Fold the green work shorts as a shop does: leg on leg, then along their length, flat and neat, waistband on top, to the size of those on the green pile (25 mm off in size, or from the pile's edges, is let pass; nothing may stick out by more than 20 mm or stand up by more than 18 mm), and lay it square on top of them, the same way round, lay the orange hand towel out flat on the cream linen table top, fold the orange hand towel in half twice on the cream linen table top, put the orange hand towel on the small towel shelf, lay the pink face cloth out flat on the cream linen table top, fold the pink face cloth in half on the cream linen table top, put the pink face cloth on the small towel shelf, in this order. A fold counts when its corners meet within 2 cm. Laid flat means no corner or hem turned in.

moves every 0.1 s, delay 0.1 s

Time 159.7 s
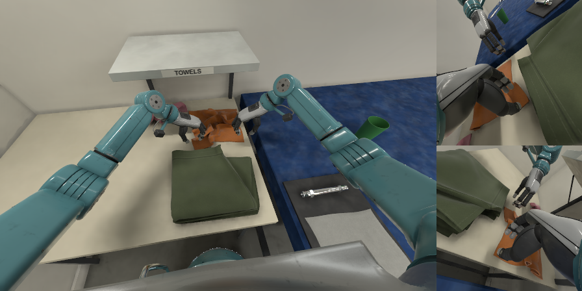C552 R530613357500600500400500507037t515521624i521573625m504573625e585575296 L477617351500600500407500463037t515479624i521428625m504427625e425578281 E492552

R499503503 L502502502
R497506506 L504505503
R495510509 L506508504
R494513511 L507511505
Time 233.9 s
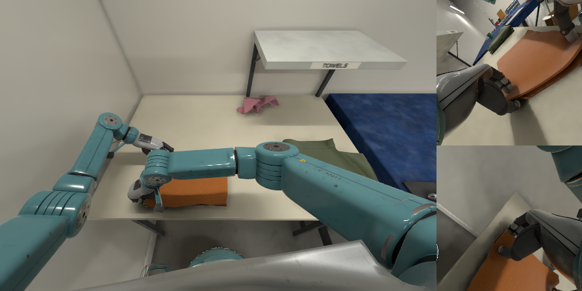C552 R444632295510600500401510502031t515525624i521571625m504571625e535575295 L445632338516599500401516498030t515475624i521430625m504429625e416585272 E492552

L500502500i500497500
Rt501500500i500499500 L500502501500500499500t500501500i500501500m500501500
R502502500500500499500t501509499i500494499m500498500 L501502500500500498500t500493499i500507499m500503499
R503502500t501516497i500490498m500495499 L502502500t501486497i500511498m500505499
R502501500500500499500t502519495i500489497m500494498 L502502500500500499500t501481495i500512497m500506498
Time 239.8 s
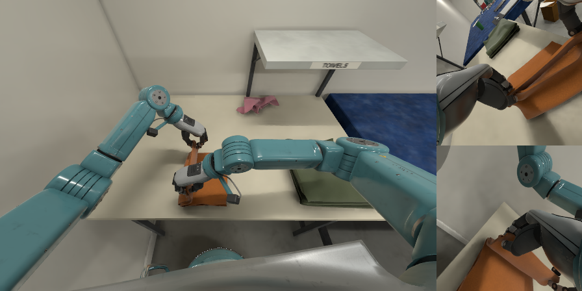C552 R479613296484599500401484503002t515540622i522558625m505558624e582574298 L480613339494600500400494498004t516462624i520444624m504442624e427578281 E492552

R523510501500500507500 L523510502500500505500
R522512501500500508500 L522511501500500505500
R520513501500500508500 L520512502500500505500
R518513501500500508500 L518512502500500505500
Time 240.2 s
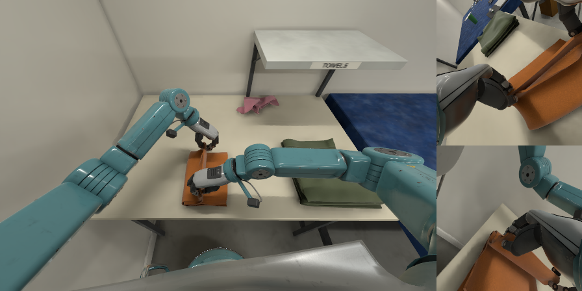C552 R489618296471596501404471503002t515540622i522558625m505558625e596575291 L491618340485599499401485498004t516462624i520444624m504442624e436577284 E492552

R514512500500500506500 L515511501500500504500e511493505
R510510500500500504500 L511508500501499503500e506494505
R506506500500500503500 L505505501e503496502
Ri499489496 L502502500500500501500e502498501
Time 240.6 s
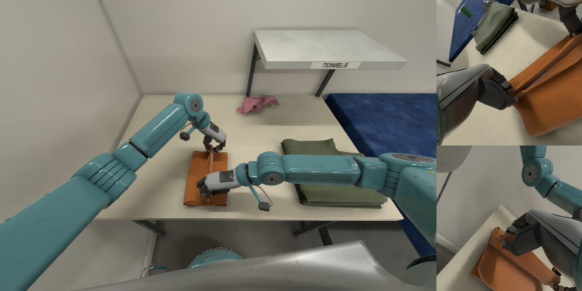C552 R494622296463593501407463503002t515540622i522558625m505558625e603574286 L496622340480598500402480497004t516462624i520444624m504442624e441574286 E492552

hold
hold
L500500501
R501501500 L502501501
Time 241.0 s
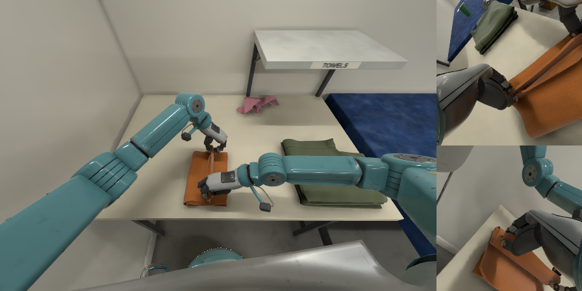C552 R494623296463593501407463503002t515540622i522558625m505558625e604573286 L496623340479598499402479498004t516462624i520444624m504442624e442574286 E492552

R503503500500500501500 L504503500500500501500e502497502
R507505499500500502500 L506505500500500502500e504495503
R509507499500500503500 L508507500500500503500e507494503
R509508499500499504500 L510508499500500503500e510494503
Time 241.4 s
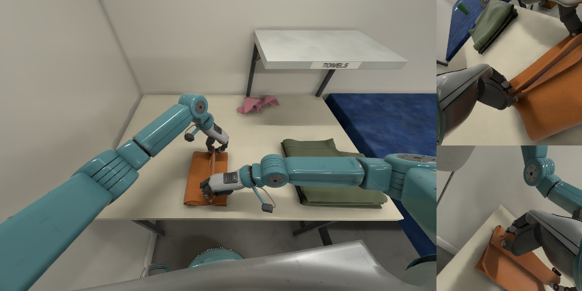C552 R496624296461592501408461503002t515540622i522558625m505558625e605573285 L498624340477597499403477498004t516462624i520444624m504442624e443572287 E492552

R509508500500500503500 L510508500500500503500e511494503
R508505501500500502500 L507506501500500502500e509494503
R505504500500500502500e502491504 L505504500500500502500e506495502
R502502500e501494503
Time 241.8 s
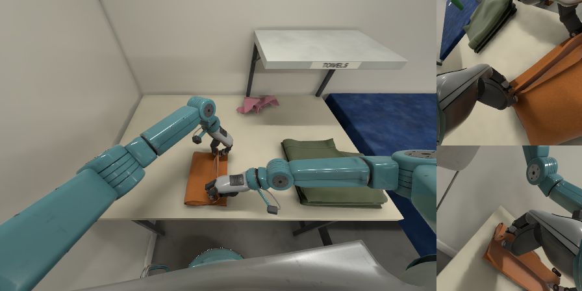C552 R500627296457590501410457502002t515540622i522558625m505558625e608569285 L502627340473596499404473498004t516462624i520444624m504442624e447570288 E492552

R501501500e500498501
hold
hold
R501500498500499496500 L502500500500500498500
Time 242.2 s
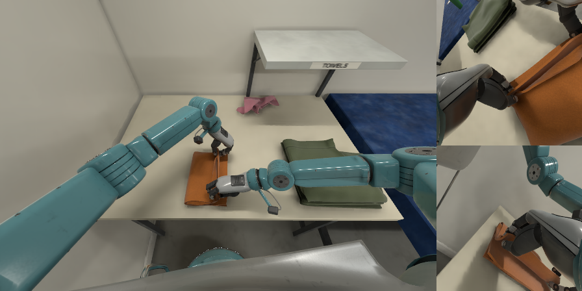C552 R500627296456590501410456502002t515540622i522558625m505558625e608568286 L502627340472596499404472498004t516462624i520444624m504442624e448569288 E492552

R502499499500500493500 L503500500500500496500
R502500500500501494500
hold
hold
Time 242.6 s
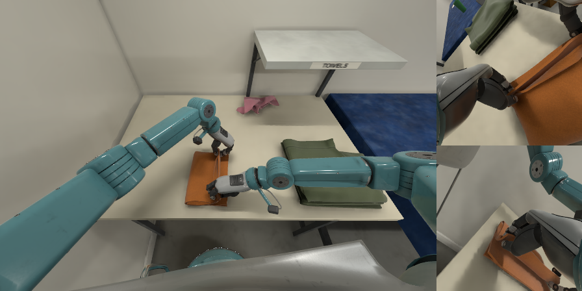C552 R501627296463593501407463503002t515540622i522557625m505558625e608570285 L503627340476597499403476498004t516462624i520444624m504442624e447570288 E492552

hold
Rt502512496m500496498 Li500509497
Rt501505498i499496498m500501499 Lt501491497i500503499m500500499
Rt500490501i499509500m499511500 Lt500507500i501490501m500489501
Rt500478502i500518501m500517501 Lt499520501i501480501m500483501
Rt500477502i500519501m500517501 Lt499522501i501480501m500482501
Rm500510501 Lt500517500i500487500m500489500
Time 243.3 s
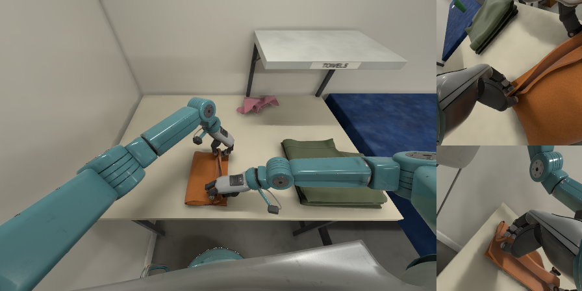C552 R501627296463593501407463503020t515531623i521565625m504568625e608570285 L503627340476597499403476498019t516468624i521435625m504433625e447570288 E492552

Rt500493500i500505500m500504500 Lt500507500m500496500
Rt500498500 Li500499500
hold
hold
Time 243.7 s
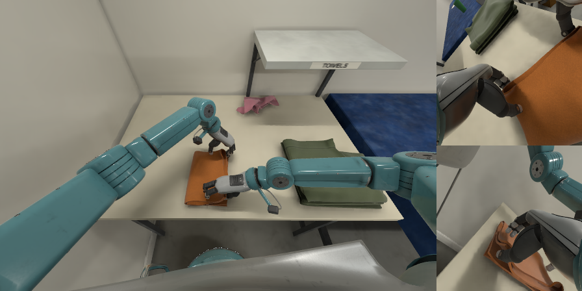C552 R501627296463593501407463503047t515516624i521578626m504578625e608570285 L503627340476597499403476498047t515484625i521422626m504423625e447570288 E492552

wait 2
R506499500 L506500500500500499500t500504500i500496500m500496500e501496502
R511499500500500499500 L512499500500500498500e504494503
R516498500500500497500 L515497500500500498500e506492502
R520496500500500496500 L516494499500500497500e505492503
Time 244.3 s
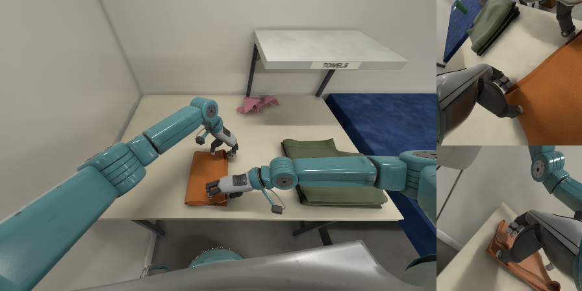C552 R504627296464593501407464503047t515516624i521578626m504578625e610568284 L506627340477597499403477498053t515487625i521419626m504419625e448568289 E492552

R521489502499502493500 L514485498501500495500e495490505
R521483505499505491500 L509477496500500493500e485489506
R520481508499507491500 L502476495500500493500e479490505
R521483509499508493500 L496481494500500494500e477495502
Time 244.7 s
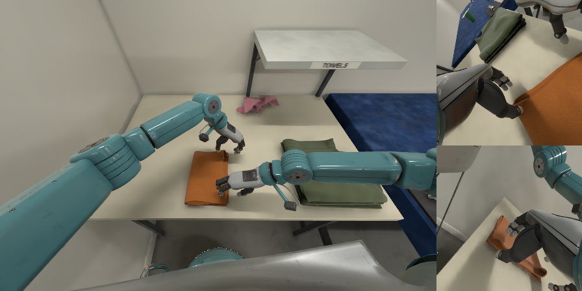C552 R513622297474596502404474508047t515516624i521578626m504578625e616562281 L511620339485599500401485497054t515488625i521418626m504419625e447564291 E492552

R521485512499508494500 L490485493500501494500
R522486514499508494500 L484487492500501495500
R522487516499508495500 L480489490499501495500
R522488517499509495500 L478490489499501495500
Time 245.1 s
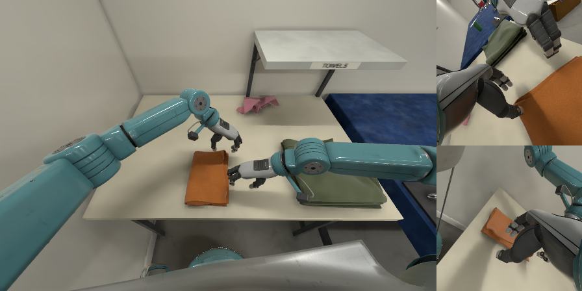C552 R523616303483598503403483520047t515516624i521578626m504578625e621556278 L507614336493600501400493498054t515488625i521418626m504419625e435564291 E492552

R521489517499509495500 L477494489500500495500
R521489518499509495500 L478496489500500495500
R521490519499508497500 L479499489499501496500
R521490519500508498500 L480500489499501496500
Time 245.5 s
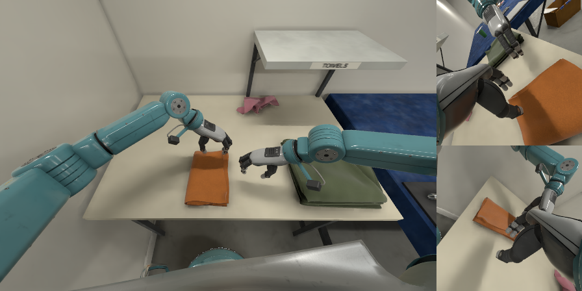C552 R533611310490599503406489532047t515516624i521578626m504578625e625551275 L498611331500600500400500499054t515488625i521418626m504419625e422567287 E492552

R520491519500508499500 L480501488500501497500
R520491520499508499500 L480501487500501497500
R520491521499507499500 L479502487500501497500
R519492521500507499500 L479503487499500497500
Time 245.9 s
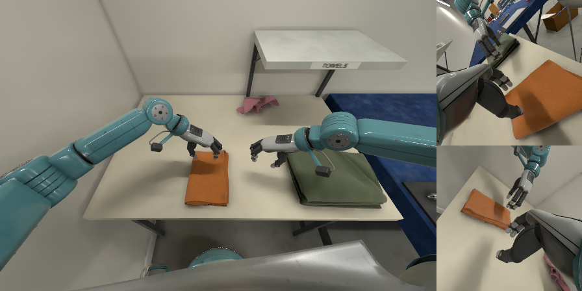C552 R542607319492600503410491543047t515516624i521578626m504578625e627547271 L489611326505600501400505500054t515488625i521418626m504419625e412570281 E492552

R517494521500507499500 L481504487499500497500e478502486
R516494519500507499500 L483504488500501497500
R512496515500505499500 L486504491500501498500
R508497510500503499500 L490503493
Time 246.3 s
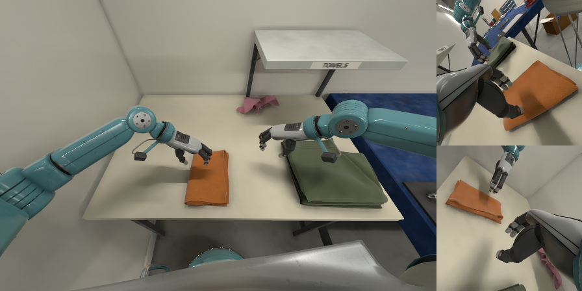C552 R548604326493600504414492551047t515516624i521578626m504578625e628545270 L482612321509600500400509501054t515488625i521418626m504419625e403571275 E492552

R504499506 L495502496
R502500502500501500500
R500500500
hold
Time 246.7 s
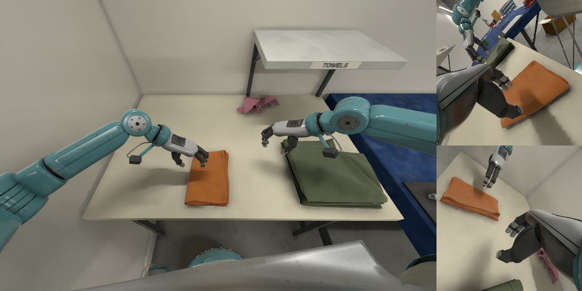C552 R551603329494600504416493554047t515516624i521578626m504578625e628545270 L479613319510600500401510501054t515488625i521418626m504419625e400571273 E492552

R499500499 L500500500500500499500
R496500495500499499500
R493500490500497499500
R489501485499496499500
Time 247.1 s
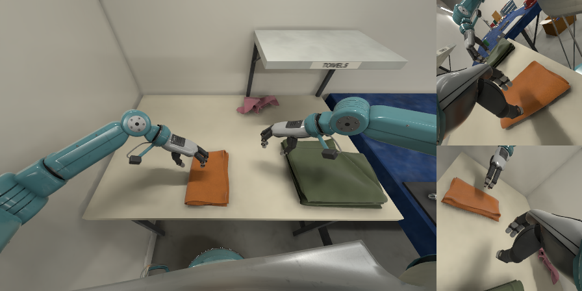C552 R549603328495600504415494553047t515516624i521578626m504578625e628545270 L479613319511599500401511501054t515488625i521418626m504419625e400572272 E492552

R486502480499495498500e497498505
R482503477499494497500
R480504476499493497500
R480506476498493497500
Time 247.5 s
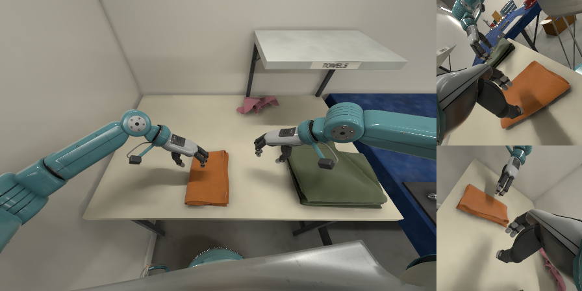C552 R543604319498600502411497546047t515516624i521578626m504578625e628545272 L479613319511599500401511501054t515488625i521418626m504419625e400572272 E492552

R480506477498493498500
R480506478499493498500
R480507478499493497500
R479508480498493497500
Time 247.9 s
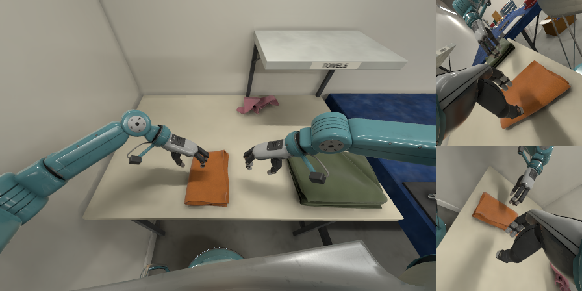C552 R534607309501600500407501537047t515516624i521578626m504578625e624548276 L479613319511599500401511501054t515488625i521418626m504419625e400572272 E492552

R479509481498493497500
R478510481499494497500
R477512481499494497500
R476515481499494497500
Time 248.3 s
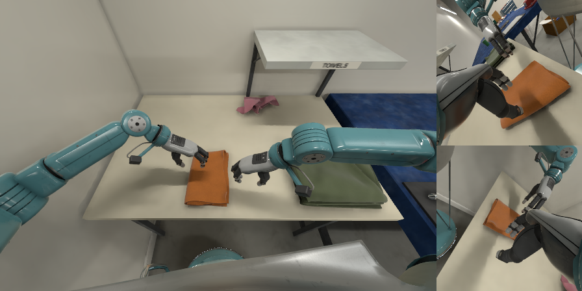C552 R525611301506600499404506527047t515516624i521578626m504578625e618553284 L479613319511599500401511501054t515488625i521418626m504419625e400572272 E492552

R476517482499493496500
R478520485499493496500
R483522489499494497500
R491523494500496498500
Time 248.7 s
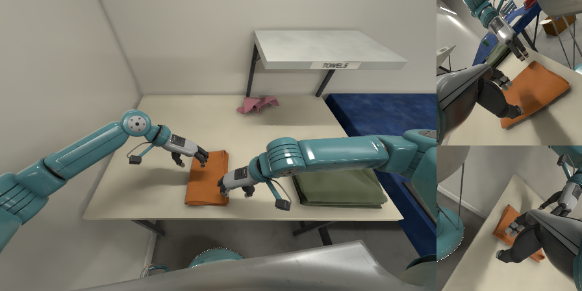C552 R516619294512599498402512518047t515516624i521578626m504578625e607561291 L479613319511599500401511501054t515488625i521418626m504419625e400572272 E492552

R497522498500498499500e493508501
R499518499
R500514500
R500508500
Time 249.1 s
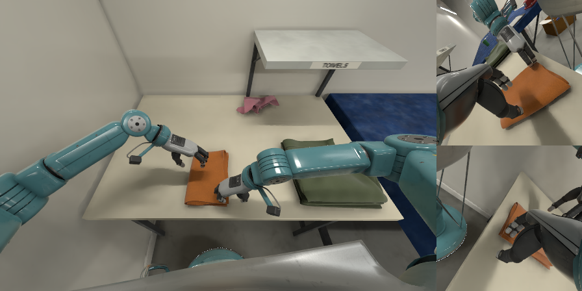C552 R514627293514599498402514515046t515516624i521578626m504577625e603565292 L479613319511599500401511501054t515488625i521418626m504419625e400572272 E492552

Ri500499500
hold
hold
R501495500
R501490500
